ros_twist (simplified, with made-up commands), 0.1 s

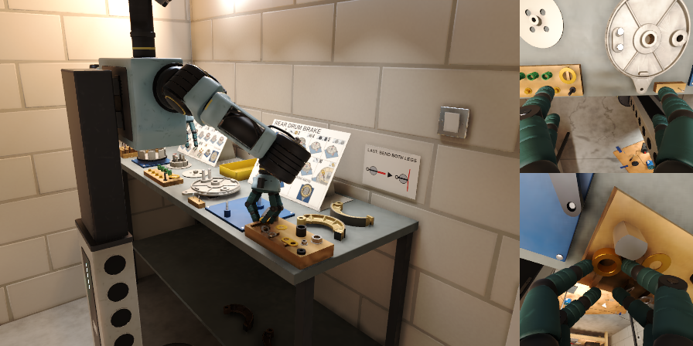R 305 -202 58, -27 -15 -95, 49 -87 0, 28, tips 19 -21 131, 19 23 131, -19 15 130, -19 -14 130. L 301 334 201, 0 0 -100, 0 -100 0, 112, tips 19 66 131, 19 -66 131, -19 -66 131, -19 66 131. Base. Camera -319 -1090 527, 55 79 -29, 82 -57 0

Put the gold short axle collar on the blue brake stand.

right_twist: {linear: {x: -0.005, y: 0.003, z: 0.068}, angular: {x: 0.00, y: 0.00, z: 0.00}}
right_gripper: {position: 0.014}
right_thumb: {thumb_x: 0.000, thumb_y: 0.000, thumb_z: 0.000}
right_index: {index_x: 0.000, index_y: 0.000, index_z: 0.000}
right_middle: {middle_x: 0.000, middle_y: 0.000, middle_z: 0.000}
right_ring: {ring_x: 0.000, ring_y: 0.000, ring_z: 0.000}
left_twist: {linear: {x: 0.000, y: 0.000, z: 0.000}, angular: {x: 0.00, y: 0.00, z: 0.00}}
left_gripper: {position: 0.112}
left_thumb: {thumb_x: 0.000, thumb_y: 0.000, thumb_z: 0.000}
left_index: {index_x: 0.000, index_y: 0.000, index_z: 0.000}
left_middle: {middle_x: 0.000, middle_y: 0.000, middle_z: 0.000}
left_ring: {ring_x: 0.000, ring_y: 0.000, ring_z: 0.000}
cmd_vel: {linear: {x: 0.000, y: 0.000}, angular: {z: 0.00}}
